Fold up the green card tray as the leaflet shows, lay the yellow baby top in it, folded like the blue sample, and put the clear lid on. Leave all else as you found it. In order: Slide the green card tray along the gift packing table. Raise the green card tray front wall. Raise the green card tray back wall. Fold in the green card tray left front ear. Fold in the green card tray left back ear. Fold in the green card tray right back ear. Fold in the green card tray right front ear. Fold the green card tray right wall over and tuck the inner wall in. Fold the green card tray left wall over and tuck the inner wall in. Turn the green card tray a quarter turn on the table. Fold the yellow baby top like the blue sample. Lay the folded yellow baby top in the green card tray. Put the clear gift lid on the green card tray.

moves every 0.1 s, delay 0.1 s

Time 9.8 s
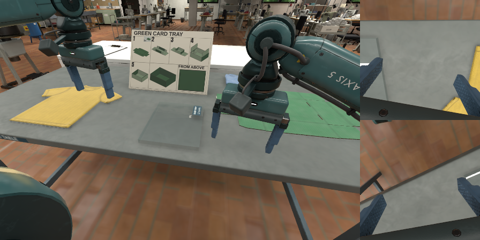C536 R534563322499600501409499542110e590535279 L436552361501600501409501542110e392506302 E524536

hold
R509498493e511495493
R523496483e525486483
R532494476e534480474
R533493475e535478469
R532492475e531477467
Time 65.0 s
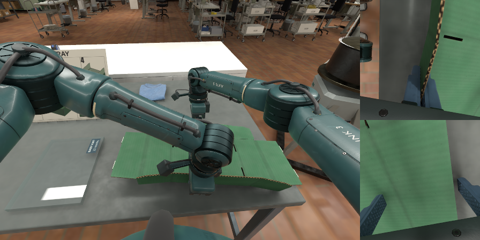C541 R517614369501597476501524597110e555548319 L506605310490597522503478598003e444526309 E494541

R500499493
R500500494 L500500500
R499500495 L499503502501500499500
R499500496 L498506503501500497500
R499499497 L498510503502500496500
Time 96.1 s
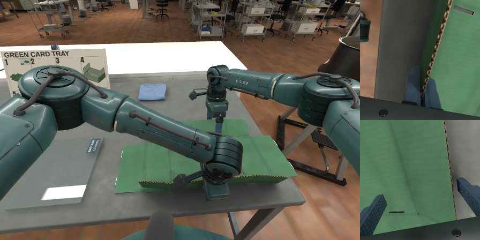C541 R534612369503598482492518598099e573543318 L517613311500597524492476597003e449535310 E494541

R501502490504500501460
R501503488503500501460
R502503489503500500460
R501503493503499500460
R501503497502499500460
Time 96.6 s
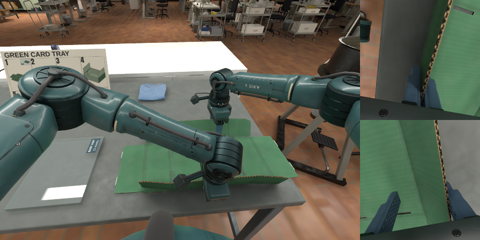C541 R535612365502599490492510599059e580542316 L517613311500597523492477597003e449535310 E494541

R500502499500500500460 L500502502
R500501500499500500460
R500500500500500500463
R500500500500500500500
hold
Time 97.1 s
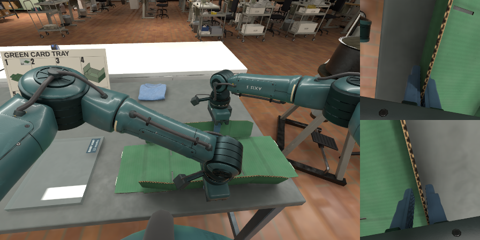C541 R535612364502600491491509599010e582541315 L517613311500597523492477597003e449535310 E494541

R500501500
hold
hold
L500502501500500500520
R500501501
hold
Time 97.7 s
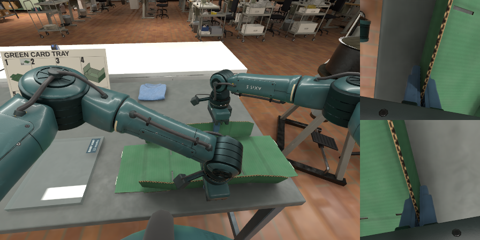C541 R535612364502599490491510599002e581541315 L517614311500597524492476597009e449535310 E494541

hold
hold
hold
L500498499
L500493498
L501484496e501487499
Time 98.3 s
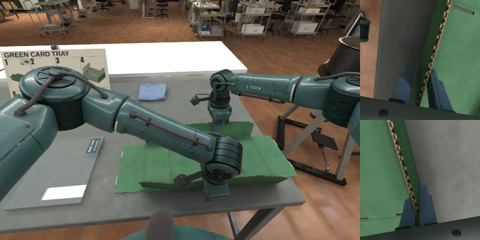C541 R534612364502599490491510599002e581541315 L517614311500597524492476597023e449535310 E494541

L501474494
L501467493499500500500
L501463494497500500500
L501471495496500500500
L500487497
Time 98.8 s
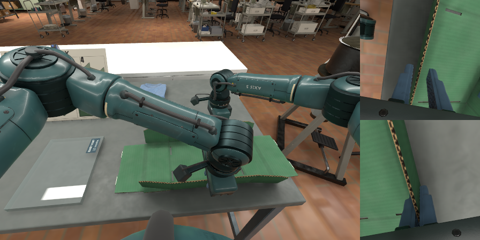C541 R534612364502599490491510599002e581541315 L518599308500598522492478597023e448526309 E494541

hold
L500500501
hold
L496500499500500500478
L488499497498500499500
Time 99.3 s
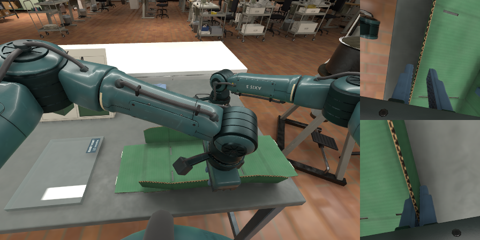C541 R534612364502599490491510599002e581541315 L518595307500598520492480598023e447525309 E494541

L477498496497500499500
L468498493495500500500
L463497492494500500500
L462497492494500500500e461497495
R500500500503500500500e504495499 L462499491494500500500e460498493
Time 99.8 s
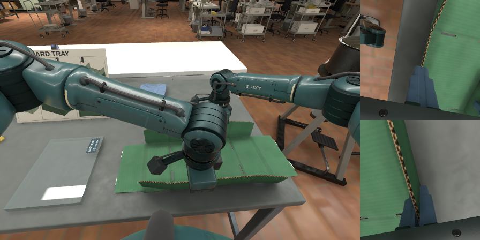C541 R534612364502599490491510599002e581541315 L505594304501599514492486599000e433525309 E494541

R501500499506500501500 L462501490494500500500e460501491
R501500498510500501500 L463502490494500499500e461504489
R501500497514500501500 L463503490495500500500e460505487
R501501497517500501500 L467507491495500500500e466507487
R500501496518500502500 L473514493496500500500e475510489
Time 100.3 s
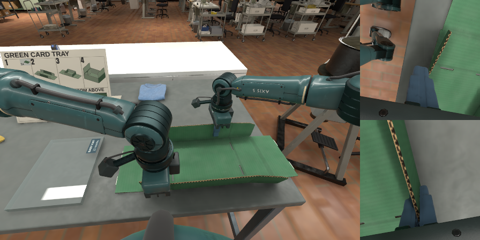C541 R535612363500600507492493599002e590538311 L482595299502600503492497600000e407527302 E494541

R500501496518500502500 L483523496e486512494
R500501497518499501500 L494533499
R500502497519500502500 L500534500
R500502497519500502500 L501526500
R500502496518500502500 L500516500
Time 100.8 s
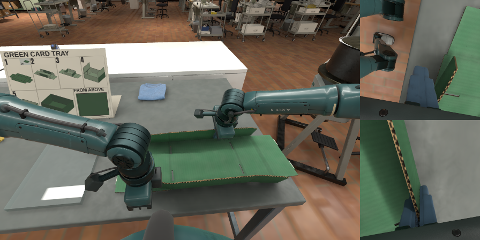C541 R535612361497591541493459591002e599538306 L477609298502600500492500600000e405535302 E494541

R500503497517500501500 L500507500
R500503497516500501500
R501503498515500501500 L500500500
R501503498513500501500 L500500500499500500500
R501502499511499501500
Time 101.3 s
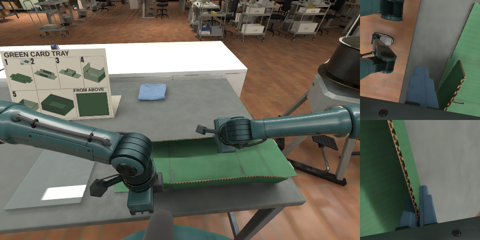C541 R535614359495575566494434575002e603545302 L477612298502600500492500600000e405536302 E494541

R501502499508499501500
R501501500506500501500
R500501500505500500500e500502500
R500500500503500500500
R500500501
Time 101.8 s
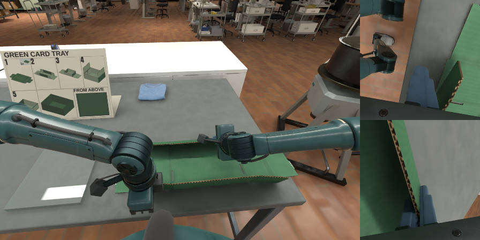C541 R535614358494567574494426567002e604547301 L477612298502600499492501600000e405536302 E494541

hold
hold
hold
R501500501499500500500
R501500502495500499500
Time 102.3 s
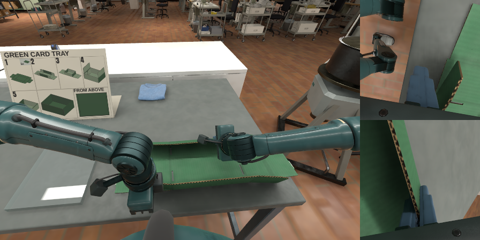C541 R535614358494567574494426567002e604547301 L477612298502600499492501600000e405536302 E494541

R501500503490500499500
R500499503486500498500
R500499503483500498500
R500499503482500498500
R500499503482500498500
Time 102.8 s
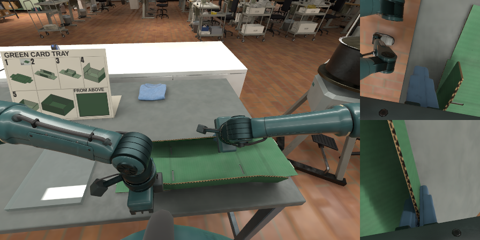C541 R535613360496583556493444583002e601540304 L477612298502600499492501600000e405536302 E494541

R500499503482501498500
R500499504482501498500
R500499504482500498500e483493511 Le500500499
R500500504482500498500
R499500503482500498500
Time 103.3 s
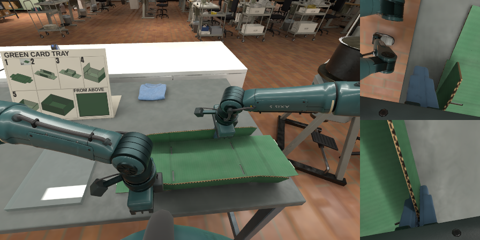C541 R535612362498597524491476597002e593536310 L477612298502600499492501600000e405536302 E494541

R499500503483500498500
R499501503484500498500
R499501504486501498500
R499501504487501498500
R499501503490500498500
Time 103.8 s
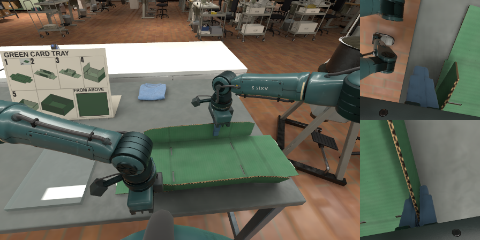C541 R534612364501600493491507599002e581539315 L477612298502600499492501600000e405536302 E494541

R499502501494500499500
R500503500497500499500
hold
hold
L500504509
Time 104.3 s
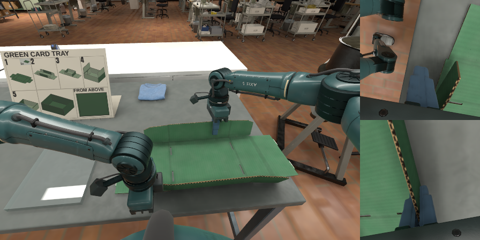C541 R534612365502599484491516598002e577540317 L477612298502600499492501600000e405536302 E494541

L500507517
L498506522
L495502524
L498500530
L504500533e507496504
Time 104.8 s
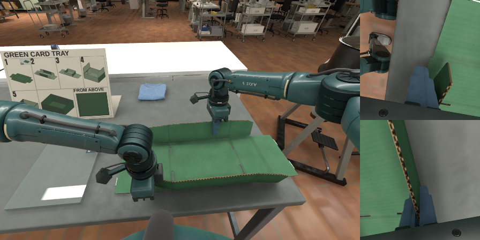C541 R534612365502599484491516598002e577540317 L476614308502600499492501600000e405538302 E494541

L513500532
L520500531
L528500525
L532499519
L530500512
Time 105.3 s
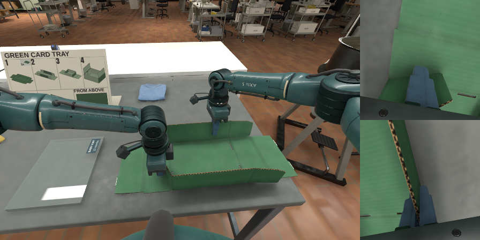C541 R534613365502599484491516598002e577540317 L486614323502600499492501600000e418539307 E494541

L523500505
L519500500
L518500497
L517500495
L517500493
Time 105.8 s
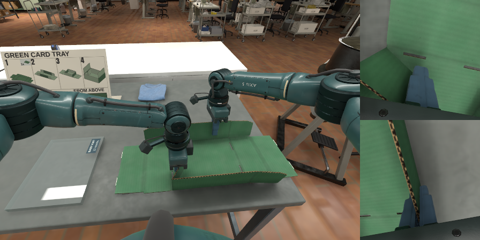C541 R534613365502599484491516598002e577540317 L497614325502600499492501600000e426540309 E494541

L514501494
L511501494e510497502
Re500501500 L507500496e506497501
L504500497
hold
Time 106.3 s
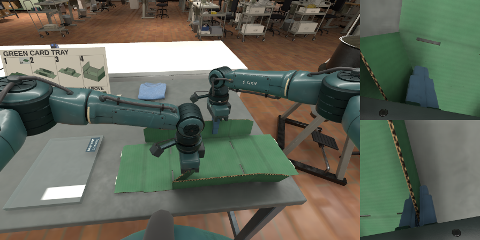C541 R534612364502599484491516598002e577540316 L503613321502600499492501600000e432539310 E494541

hold
hold
hold
hold
L495500504500498500500
L489500509500495500500
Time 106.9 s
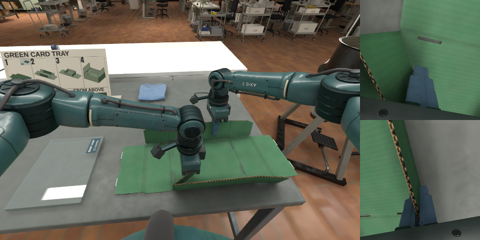C541 R534612365502599484491516598002e577540317 L503614322502600499491501600000e432540310 E494541

L482500510500491500500
L478500508500488500500
L474500505500486500500
L472500500500484500500
L472500495500483500500
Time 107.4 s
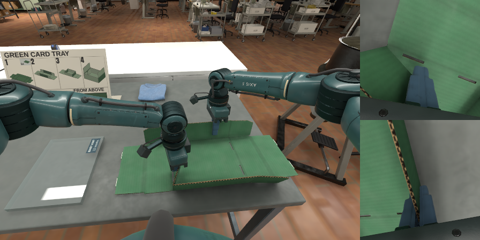C541 R534612365502599484491516598002e577540317 L492614325502600500471501596000e424540309 E494541

L471500492500482500500e473494492
L470500499500482501500
L469500509499482500500
L469500515499483500500
L469499517500483500500
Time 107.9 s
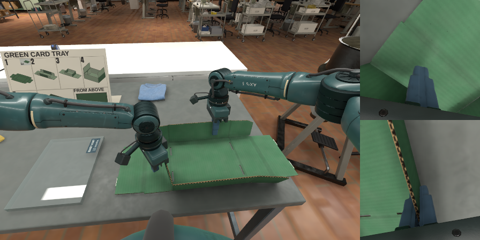C541 R534612365502599484491516598002e577540317 L477614326502600500441501581000e409538304 E494541

L473499520500483500500
L476500526500482500500
L481501530500483501500
L484501533500483501500e505499503
L488501534500483500500
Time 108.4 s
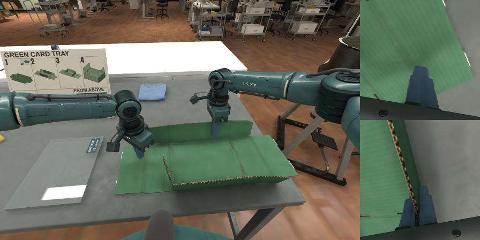C541 R534612364502599484491516598002e577540317 L463613341501600501417501555000e403538301 E494541

L490501534500483500500
L492501533500483500500
L494500533501483500500
L497499532501483500500
L501500530500483500500
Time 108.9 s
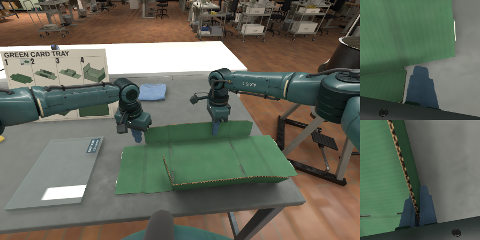C541 R534612365502599484491516598002e577540317 L460614357501600501404501529000e409541304 E494541

L508501525500483500500
L516501518501483500500
L525501510501483501500e527499507
L528501504500484501500
L519500501500490500500
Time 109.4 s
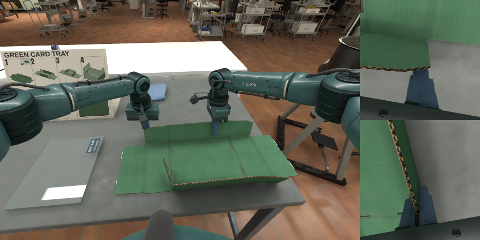C541 R534612364502599484491516598002e577540317 L468614367500600502400500497000e423543308 E494541

L506501500
hold
hold
L503500490500500500500
L506499480500499500500
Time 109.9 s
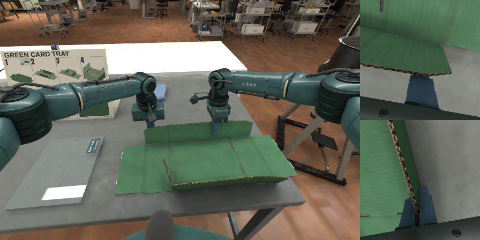C541 R534612364502599484491516598002e577540317 L472614365501600502400501491000e426543309 E494541

L504499478
L501500480
L503501478
R501502500500501500500 L507502476e488494496
L511501475502500500500e492493498
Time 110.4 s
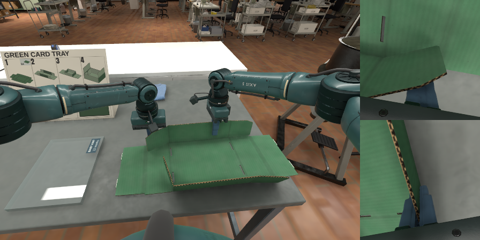C541 R534612364502599484490516598002e577540317 L474614353501600502400501490000e418540307 E494541

L516500477504500501500e495493498
L522499480506500501500e503493501
L528500483508500501500
L531499489509500501500
L531499496509501501500
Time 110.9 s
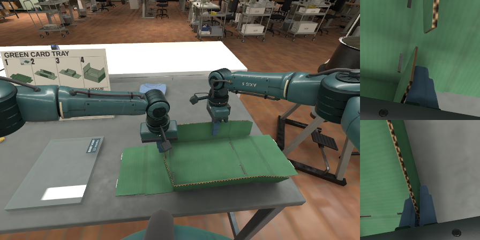C541 R534612364502599484490517598002e577540317 L485614343499599513400501490000e419538307 E494541

L528499502508501501500
L526499505507500500500
L521500508505500500500
L518500510503500500500
L514500511e516500502
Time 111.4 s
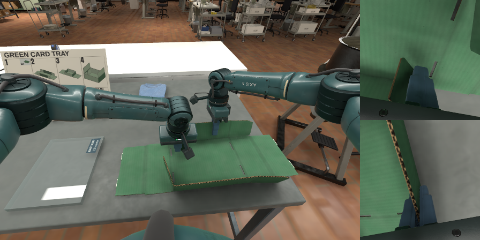C541 R534612364502599483490517598002e577540317 L499614346498597525400501491000e432538310 E494541

L510501510
L507501508
L505501506
hold
hold
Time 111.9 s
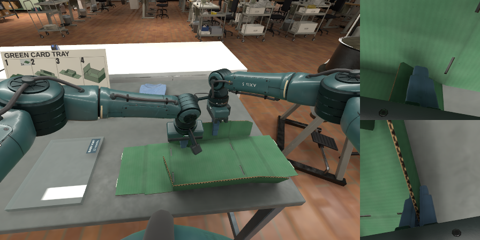C541 R534613364502599483491517598002e577540317 L503614349498597525400501491000e437539310 E494541

hold
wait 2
L495500495
L489500490498500500500
L483501487496500500500
L479500487494500499500
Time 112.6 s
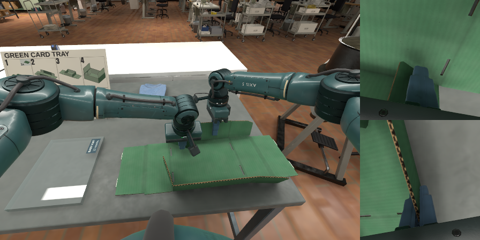C541 R534613364502599484491517598002e577540317 L500614347499597525400501491000e434538310 E494541

L475500491492500499500
L471500495490500499500e476499496
L469501499490500499500
L469501502491501500500
L472497499493507500500
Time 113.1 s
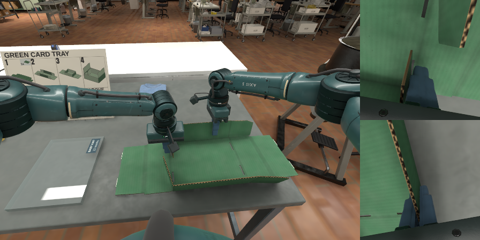C541 R534612364502599484491517598002e577540317 L485614344500600509400501491000e419539307 E494541

L476491493495513500500
L484482492497517500500
L492475494499518500500
L498470496499517500500e495481497
L500468496499517501500e499480498
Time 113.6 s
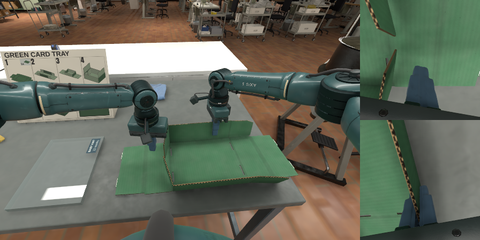C541 R534612364502599484491517598002e577540317 L476605341502600502402501518000e411533304 E494541

L501468497500517501500
L501470498500517500500
L500482499500510500500
hold
L500500500
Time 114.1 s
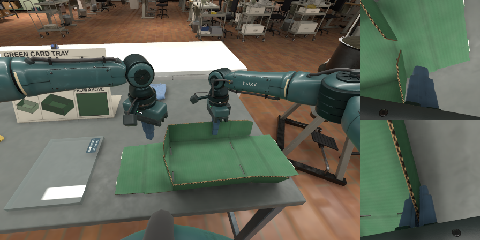C541 R534612364502599484491517598002e577540317 L476591339502600502409501542000e410527303 E494541

hold
L502500500500502500540
L508500499500508500540
L514500498500515500540
L517500497500518500540
L518500497500519500540
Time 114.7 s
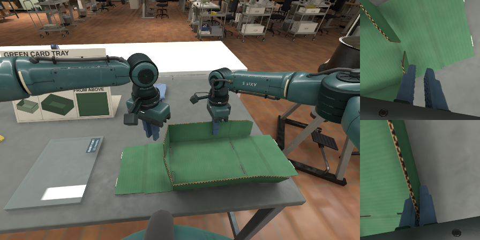C541 R534612364502599484491517598002e577540317 L479591339502600501416501555024e414528305 E494541

L517499497500519500540
L517499498500519500540
L517499498500519500540e514497504
L517500498500518500540
L517500497500518500540
